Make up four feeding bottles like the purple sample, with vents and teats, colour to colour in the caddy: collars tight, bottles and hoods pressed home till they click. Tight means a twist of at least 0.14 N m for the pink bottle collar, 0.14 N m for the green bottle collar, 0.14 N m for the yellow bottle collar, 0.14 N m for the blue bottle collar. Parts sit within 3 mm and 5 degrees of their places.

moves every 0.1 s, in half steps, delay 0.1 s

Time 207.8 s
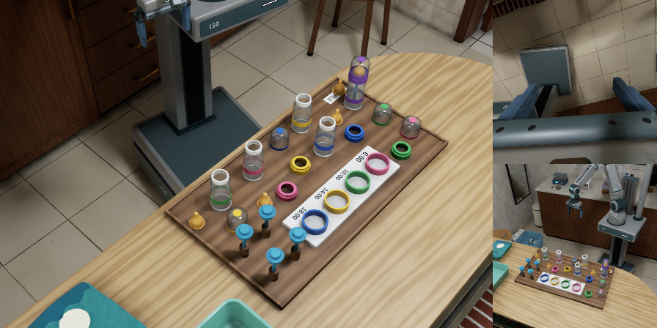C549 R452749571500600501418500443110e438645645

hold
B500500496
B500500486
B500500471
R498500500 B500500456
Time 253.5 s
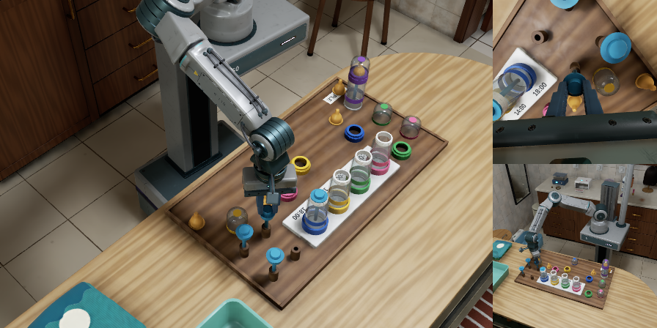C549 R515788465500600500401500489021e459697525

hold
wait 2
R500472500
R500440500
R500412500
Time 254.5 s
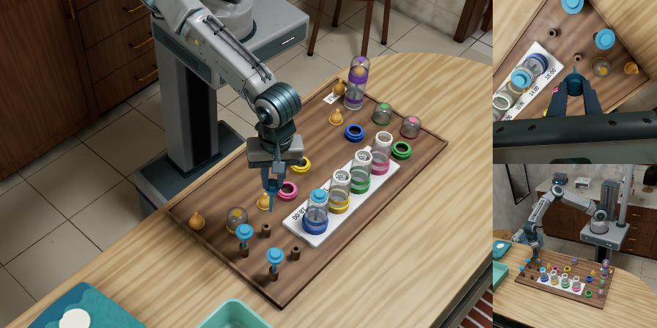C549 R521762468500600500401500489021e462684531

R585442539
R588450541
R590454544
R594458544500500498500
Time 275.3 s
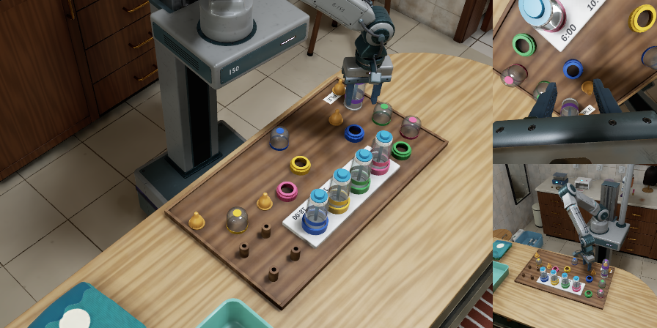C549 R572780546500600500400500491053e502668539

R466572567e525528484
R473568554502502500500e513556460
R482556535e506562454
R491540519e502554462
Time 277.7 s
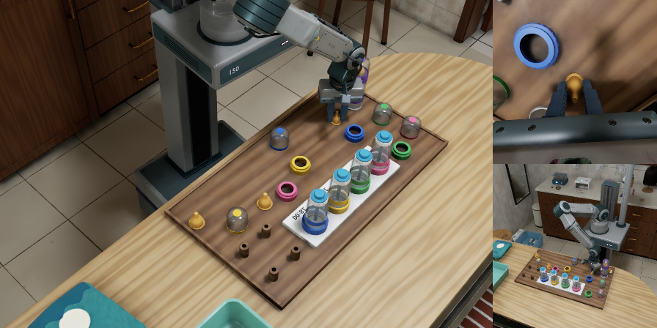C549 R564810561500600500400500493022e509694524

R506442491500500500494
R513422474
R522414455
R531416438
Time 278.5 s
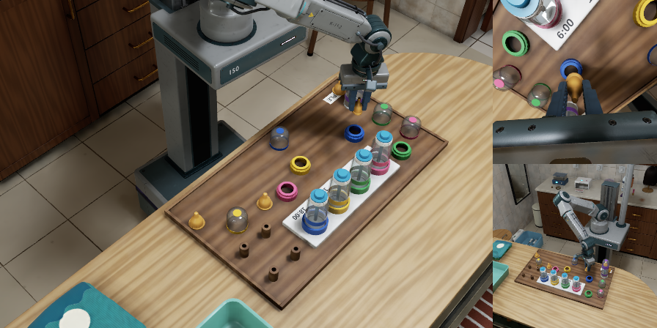C549 R575780539500600500400500493021e497682528

R544458410
R543470414
R537486425
R526504446
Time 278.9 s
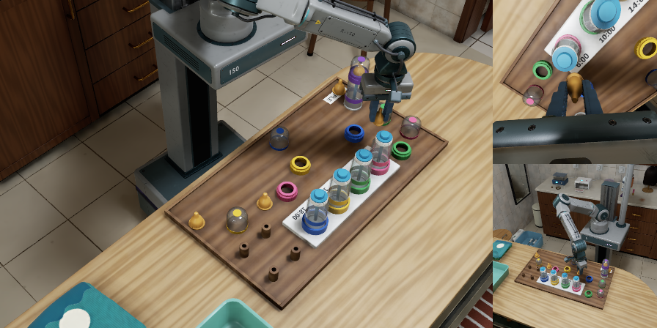C549 R585773521500600501400500493021e501686526

R516516468
R507514485
hold
hold
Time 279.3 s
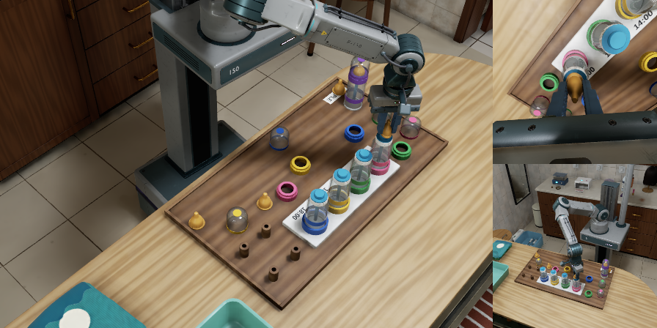C549 R587776517500600500400500493021e503689525

hold
R500506502
R498510502500500500510
R498508500500500500506
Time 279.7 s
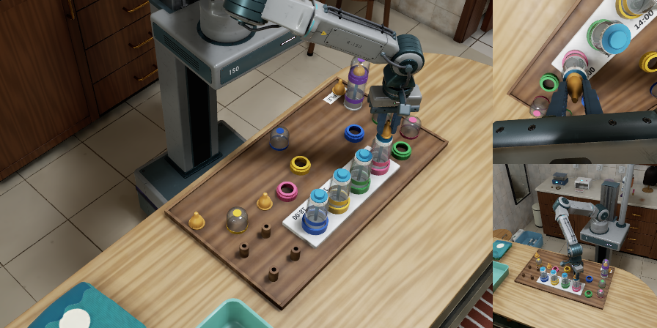C549 R587777517500600500400500493023e503689525

hold
hold
hold
R500500500
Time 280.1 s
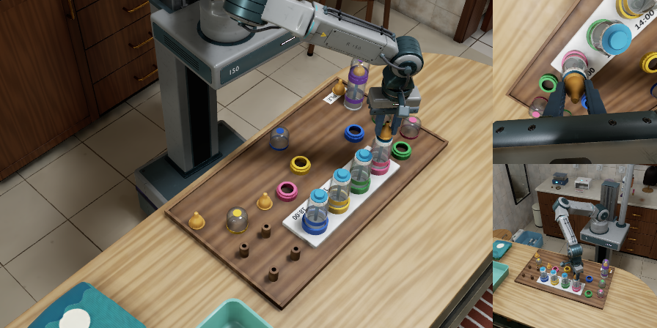C549 R586777517500600500400500493028e503690525

R500504500
R500506500
R500508500500500500514
hold
hold
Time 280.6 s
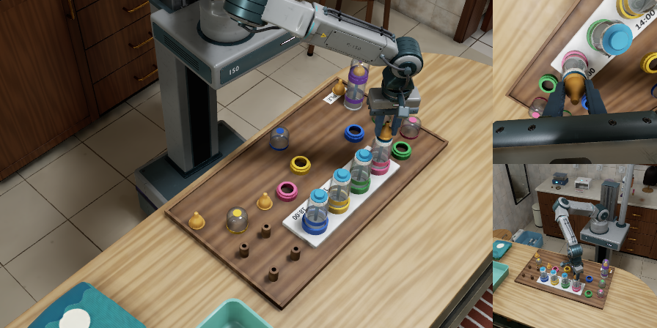C549 R586778517500600500400500493042e504690525

hold
hold
hold
R500474500
R500444500
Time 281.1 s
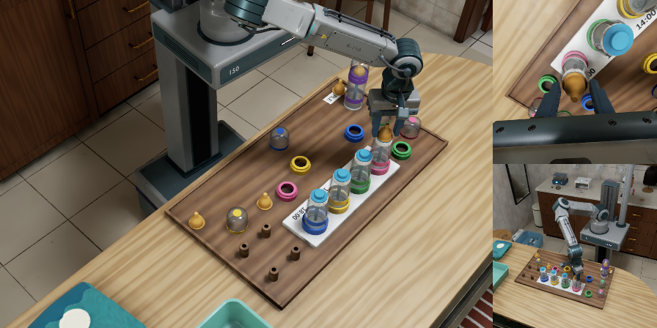C549 R586778517500600500400500493042e503689525

R500418500
R496410499500502500500
R471436489500510500500e465470512
R443474478500516500500
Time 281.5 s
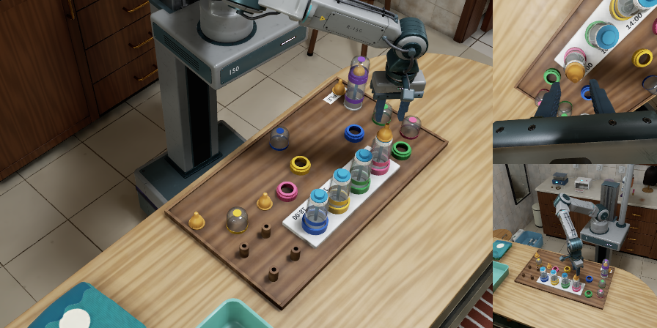C549 R586761517500600500400500494042e499681529

R422508468500516500500
R413528465500514500511
R411540465502512500500
R411544465502510500500
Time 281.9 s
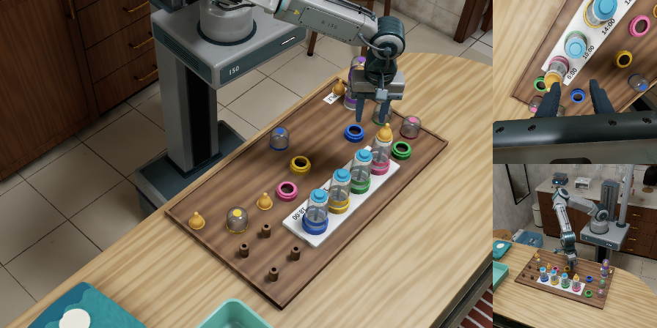C549 R569763510500600500400500506053e484680529

R412546467500510500500
R412546467500510502500
R413546465500510502500e439520500
R415548465500510500500
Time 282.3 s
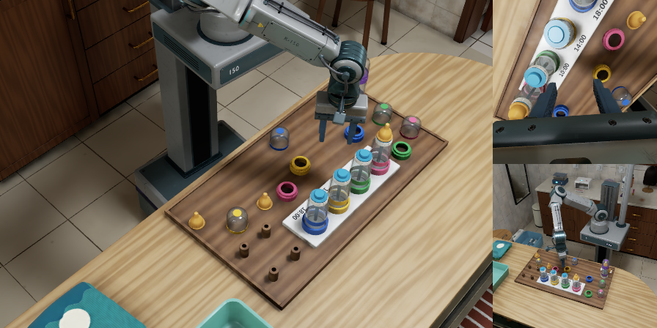C549 R550773502500600500401500513053e471683529

R414550467500508500500
R416550467500508500500
R418552468500510500500
R418554468500512500500
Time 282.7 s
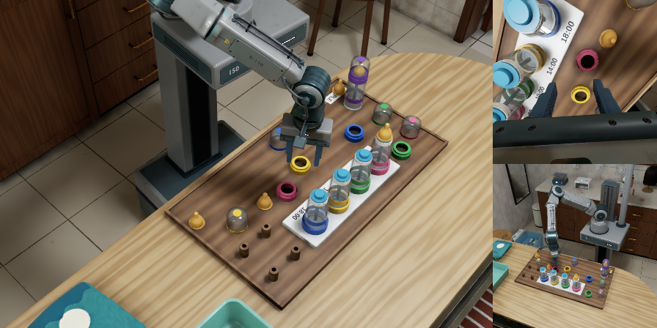C549 R532784495500600500402500520053e459688530

R426552471500512502500
R437550475498512502500
R458540485498512500500
R475530492500510500500
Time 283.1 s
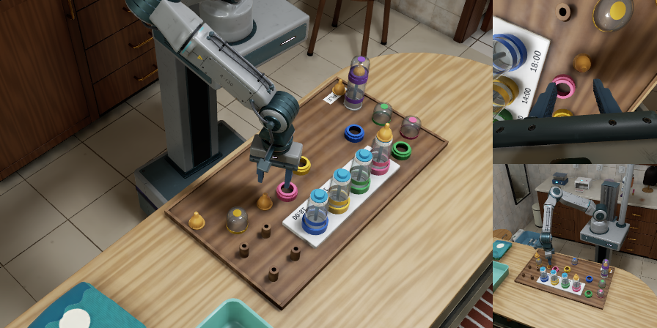C549 R517795489500600500404500529053e452693530

R489516496
R498506498500502500500
hold
hold
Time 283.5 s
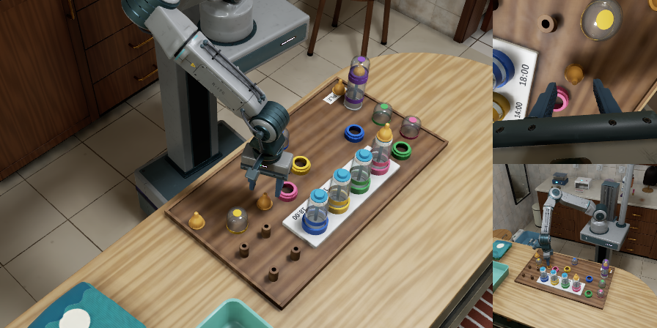C549 R515798488500600500405500532053e451695530

R500518500
R500536500
R502546500
R500544500500500500483
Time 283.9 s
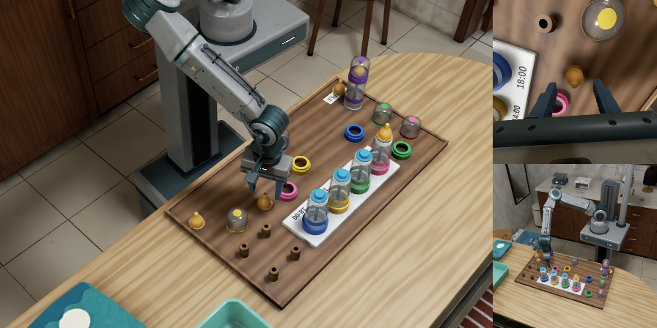C549 R515804488500600500405500532053e452698528

R500534502
R500522502
R500510500
hold
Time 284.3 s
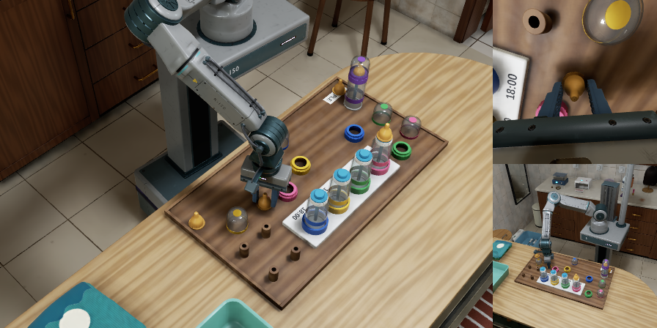C549 R515810488500600500405500532036e453702526

hold
R500500500500500500481
hold
hold
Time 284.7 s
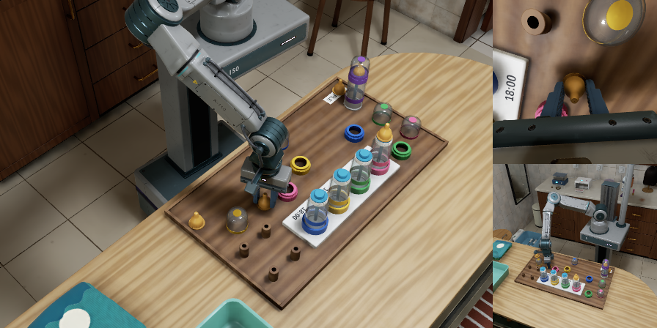C549 R515810488500600500405500532027e453702526

hold
hold
hold
R502476500
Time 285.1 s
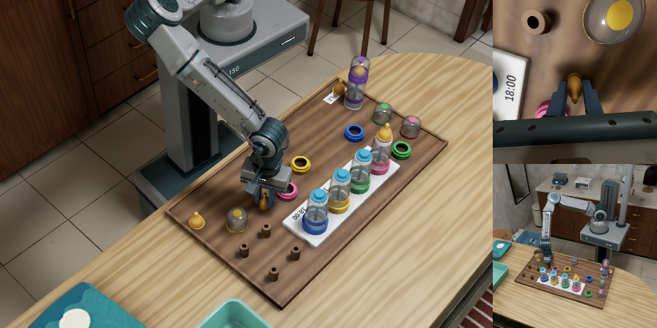C549 R515810488500600500405500532022e453702526

R507448497500500500494
R518426491
R529418483
R539418476
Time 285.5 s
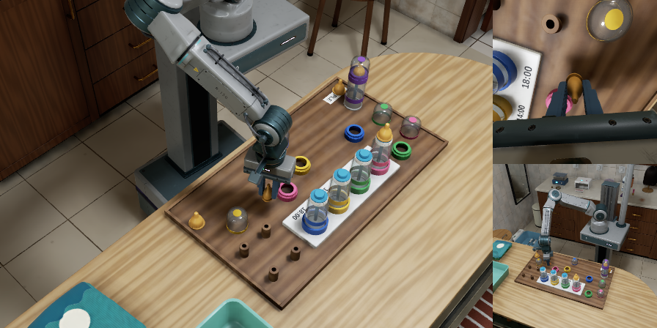C549 R518796486500600500405500532022e454694529

R545420473
R550424470
R554428469
R559434463
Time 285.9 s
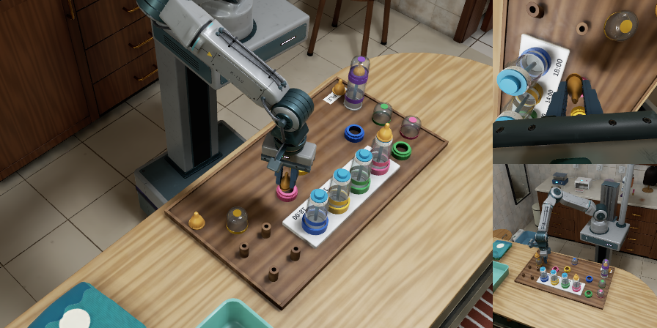C549 R529779480500600500405500532021e462689528

R563444462
R563468462
R556494467
R536516478
